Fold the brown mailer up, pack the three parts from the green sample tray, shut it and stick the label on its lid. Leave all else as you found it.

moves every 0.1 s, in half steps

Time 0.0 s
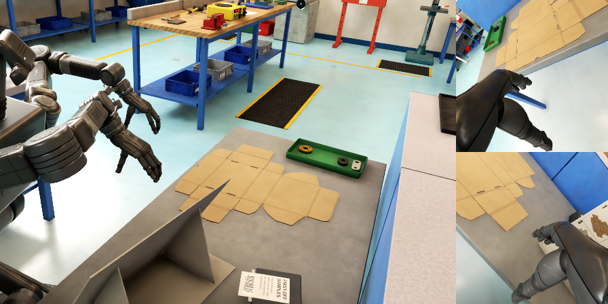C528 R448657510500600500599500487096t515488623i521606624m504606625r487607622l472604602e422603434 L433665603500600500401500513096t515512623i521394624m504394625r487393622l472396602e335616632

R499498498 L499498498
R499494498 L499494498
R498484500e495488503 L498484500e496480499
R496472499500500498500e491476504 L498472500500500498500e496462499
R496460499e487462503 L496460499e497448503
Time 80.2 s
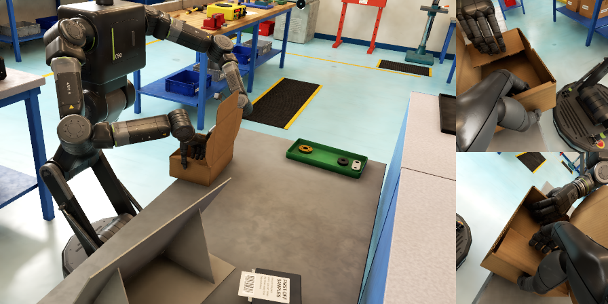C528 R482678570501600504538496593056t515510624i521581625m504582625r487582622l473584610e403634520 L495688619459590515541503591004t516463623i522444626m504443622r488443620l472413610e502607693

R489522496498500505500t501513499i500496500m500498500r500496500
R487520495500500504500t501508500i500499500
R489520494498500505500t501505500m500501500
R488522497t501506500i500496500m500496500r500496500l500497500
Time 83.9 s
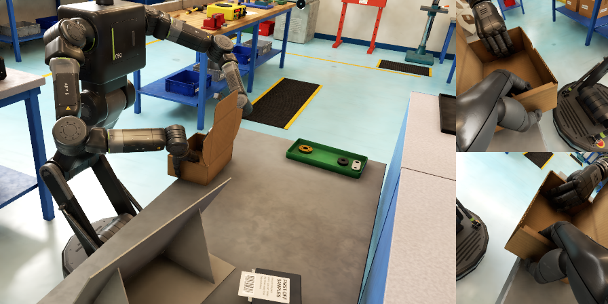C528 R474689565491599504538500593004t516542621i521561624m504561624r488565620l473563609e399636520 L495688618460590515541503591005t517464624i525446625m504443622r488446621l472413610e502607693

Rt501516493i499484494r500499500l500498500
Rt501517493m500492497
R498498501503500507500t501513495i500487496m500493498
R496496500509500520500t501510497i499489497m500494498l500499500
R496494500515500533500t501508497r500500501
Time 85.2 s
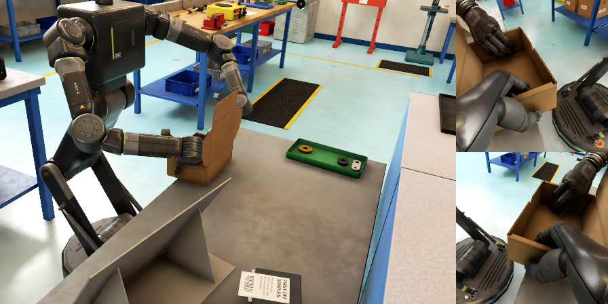C528 R472687567459589521538496592005t513538623i520558625m505558624r488563621l473559609e411635525 L494687619460590516542503591005t516464623i523446625m504443622r488446621l472413610e503607692

R491528495
Rt503511496r500499500
Rl500499500
hold
R492524497506504517500t503514495i500492497m500497499r500499500
R495514498504502509500t504523490i500487495m500494498r500498499l500498500 L502504499500498504500
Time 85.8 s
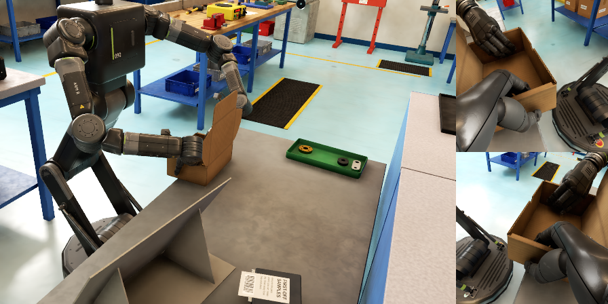C528 R472687567460589520537496593005t514538623i521558625m504558624r488561621l472558609e411635525 L494687619460590516542503591005t516464623i522446625m504443622r489446621l472413610e502607692

R498502501501500502500t505525488i500486494r500497499 L501500497501500502500
R501496502501500502500t505525488m500493497 L501498497
R501490502i499485494l501498499 L501492497501498502500
R499480503 L499482498
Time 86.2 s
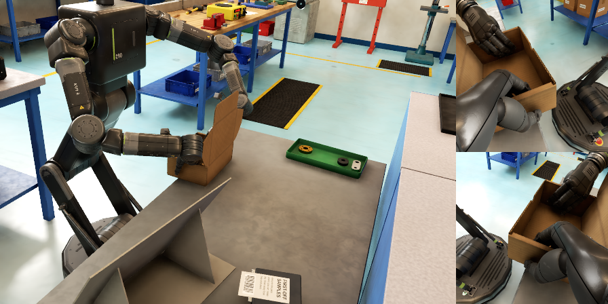C528 R472686567461590519537497593004t514539623i521558625m504558624r488559620l472557609e410635524 L495687618460590517543502590005t516464623i522446625m504443622r489445621l472413610e503606692

R499472503r500499500 L497474499
R499478503 L496478500
hold
R499496503
hold
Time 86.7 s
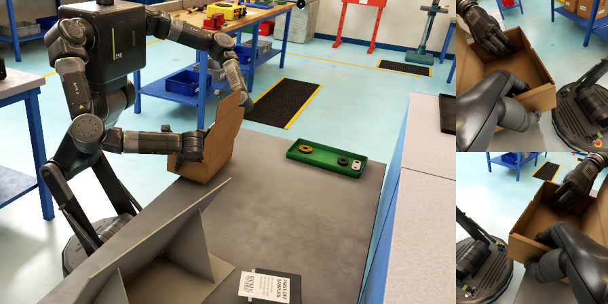C528 R472683567459589520537497593004t514539623i521558625m504558624r488558620l472556609e410634523 L495684619459590516542503591005t516464623i522446625m504443622r489445621l472413610e503605694

hold
B503501499
B510503494
B521506488
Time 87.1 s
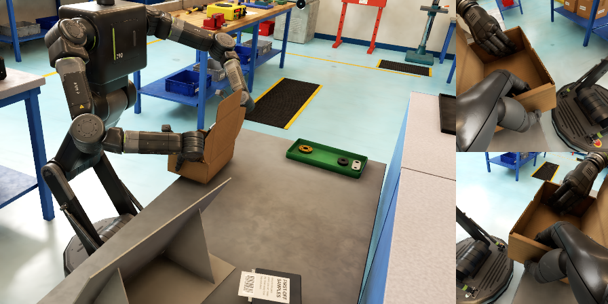C528 R473683566460589520538496592004t514539623i521558625m504558624r488558620l472556609e411634523 L496684617460590517543503590005t516464623i522446625m504443622r489445621l472413610e505605693

B533510482
B543513476
B550514472
B554515470
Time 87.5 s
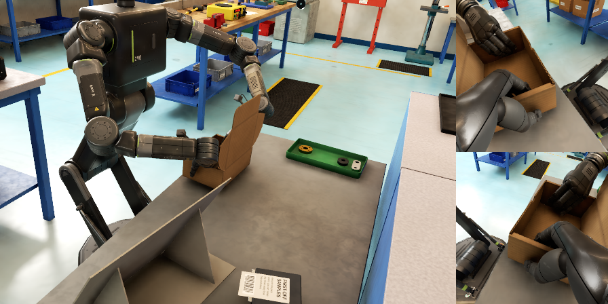C528 R489683558461589523545497589004t514539623i521558625m504558624r488558620l472556609e422634520 L516684607461590520549503587005t516464623i522446625m504443622r489445621l472413610e527605683

Rt503525489r500499500l501499500 B556516469
B555516469
B552515471
B546513475
